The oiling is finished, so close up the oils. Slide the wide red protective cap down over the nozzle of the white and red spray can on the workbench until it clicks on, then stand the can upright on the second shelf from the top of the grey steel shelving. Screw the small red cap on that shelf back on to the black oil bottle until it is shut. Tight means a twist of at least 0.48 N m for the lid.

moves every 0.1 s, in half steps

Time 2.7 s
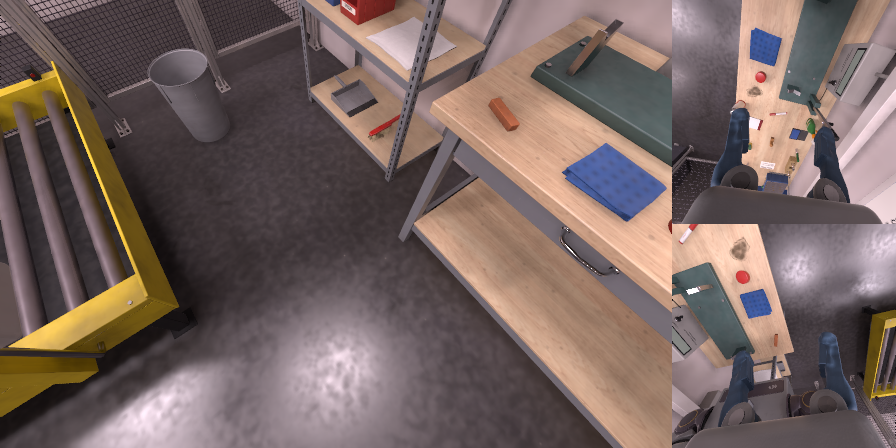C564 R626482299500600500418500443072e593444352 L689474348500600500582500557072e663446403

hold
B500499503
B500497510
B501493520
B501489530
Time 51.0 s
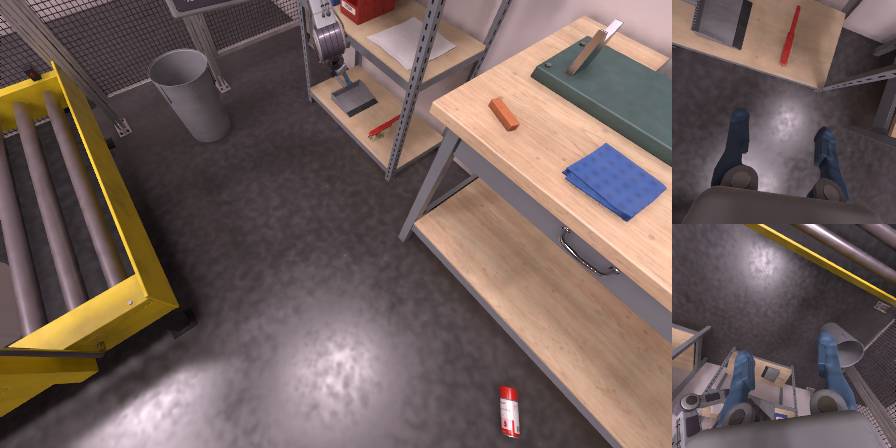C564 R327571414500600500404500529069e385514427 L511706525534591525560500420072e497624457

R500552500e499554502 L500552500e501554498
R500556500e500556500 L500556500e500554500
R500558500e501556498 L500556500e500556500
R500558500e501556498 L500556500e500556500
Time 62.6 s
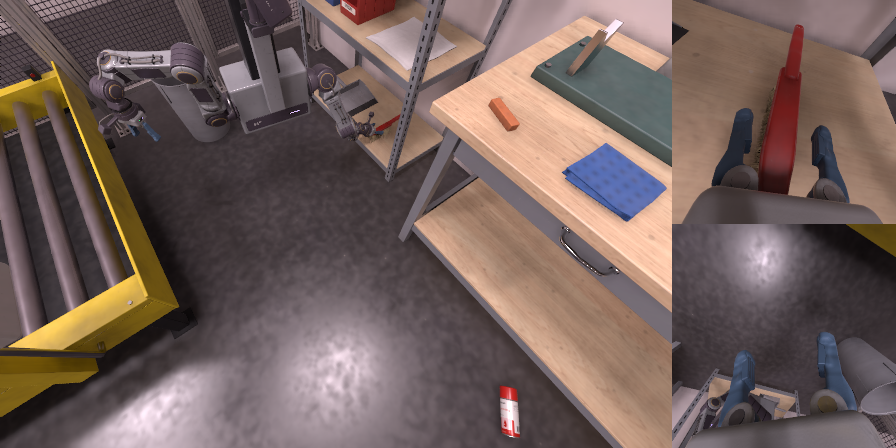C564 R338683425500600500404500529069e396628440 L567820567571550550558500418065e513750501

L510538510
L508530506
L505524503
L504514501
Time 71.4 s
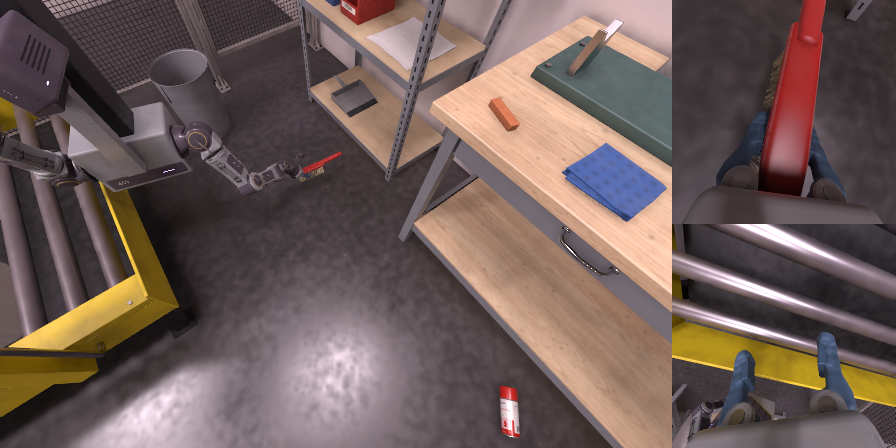C564 R222683362500600500407500537069e281628372 L462818485558574533550500414029e411745418

B502506486
B503508477
B505511470
B506513462
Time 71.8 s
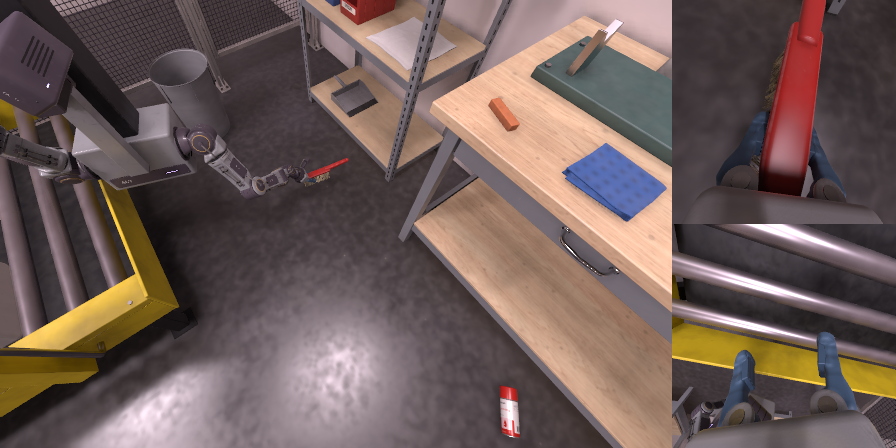C564 R222683369500600500410500544069e281628374 L471818474560574529544500410029e414745412

B507516455
B508518448
B509520442
B510522437
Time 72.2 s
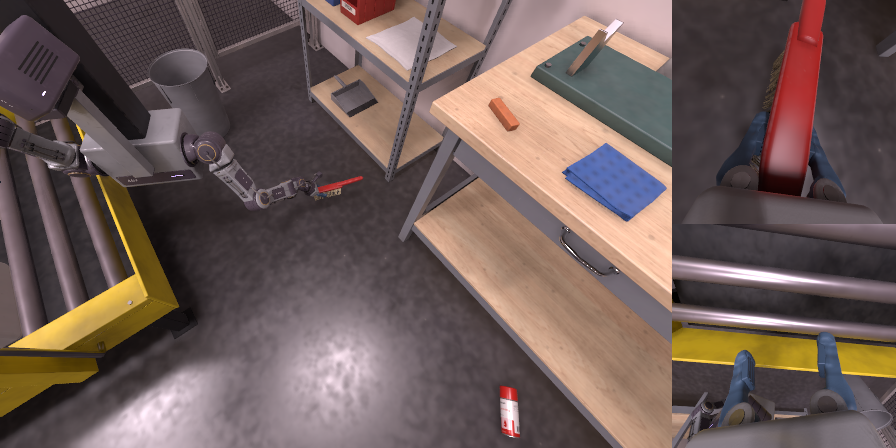C564 R224683385500600500418500558069e283628380 L486818449564574519529500404029e420745397

B511525432
B512526427
B512527424
B513528421
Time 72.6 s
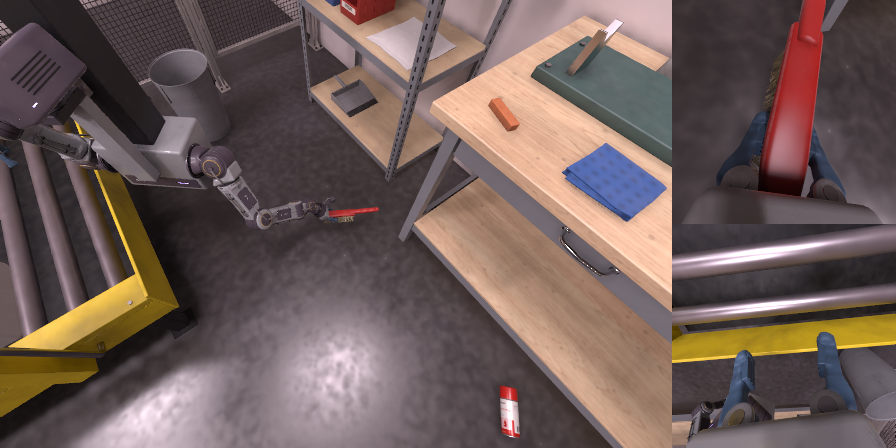C564 R231683406500600500433500574069e287628388 L501818410567574504507500400029e424745375

B513529419
B514529417
B514529416
B514529416
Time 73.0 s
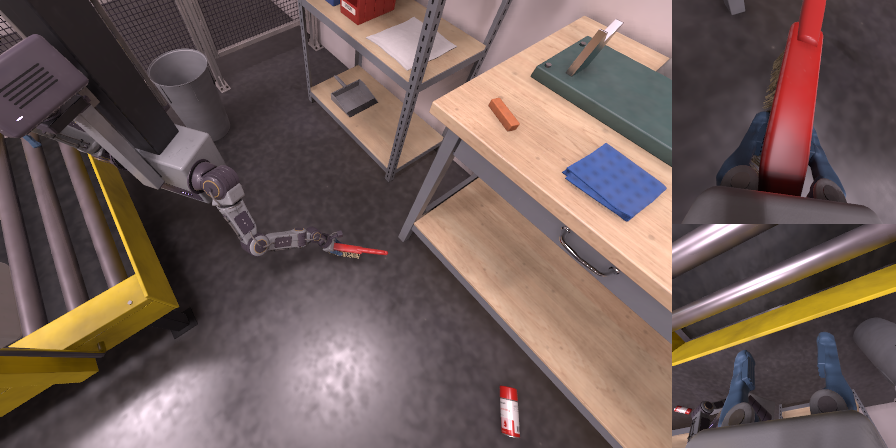C564 R243683428500600500454500589069e293628396 L506818364566574488482500402029e423745350

B514529418
B513529419
B513528422
B512526425
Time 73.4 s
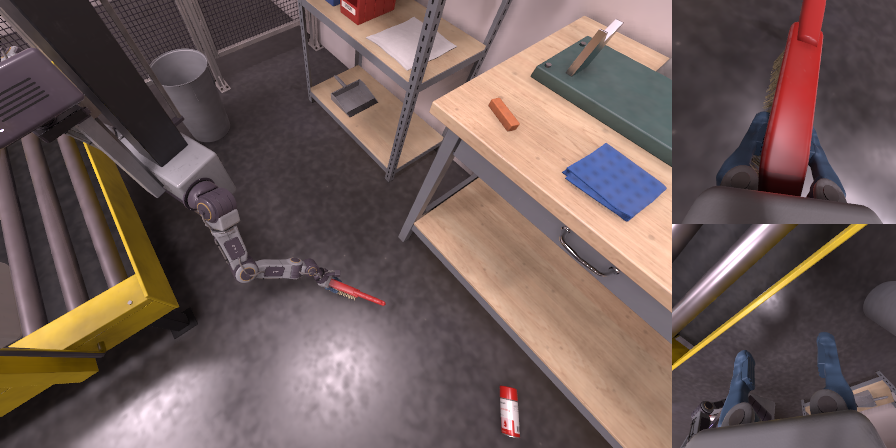C564 R260683444500600500476501597069e301628402 L500818320561574472459500409029e416745325

B511525429
B510523433
B510522439
B509520445
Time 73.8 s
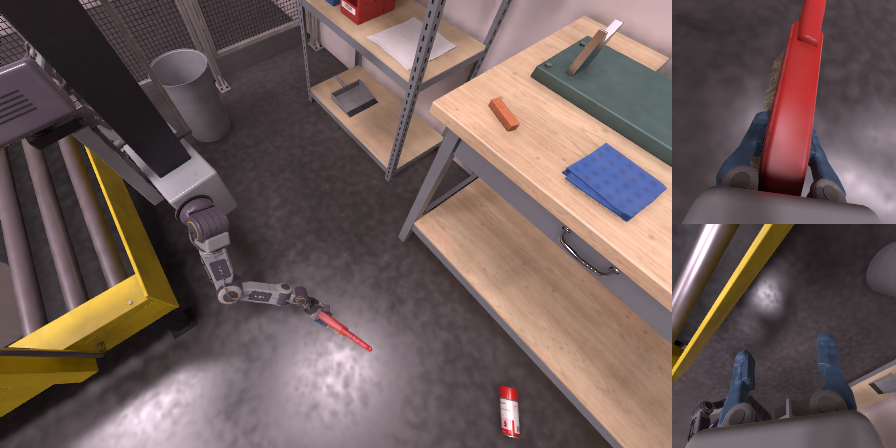C564 R277683455500600500496500600069e309628405 L488818286554574461442500419029e406745307

B508518451
B506515458
B505512465
B504509473
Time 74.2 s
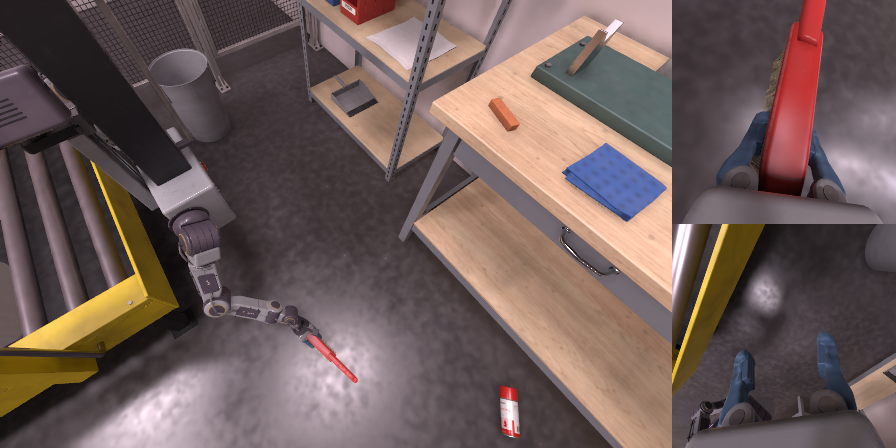C564 R288683460500600500508500600069e314628407 L477818266549574455432500426029e397745296

B503507480
B502504488
B500502496
B497503500
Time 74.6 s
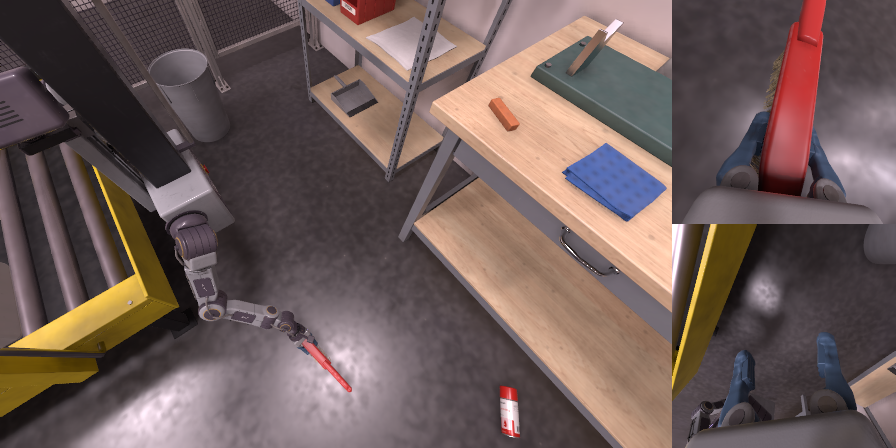C564 R290683460500600500511500599069e316628407 L473818262548574453430500428029e394745293

B493507501
L504498501 B489512500
B485517500
B480521499
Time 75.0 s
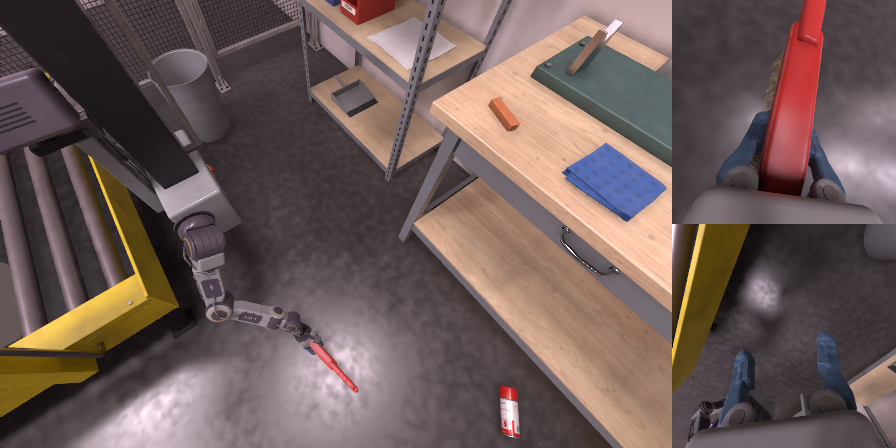C564 R298683459500600500511500599069e322628405 L481818261548574453430500428029e401745292

B476525499
B473528499
B469532500
B466536500
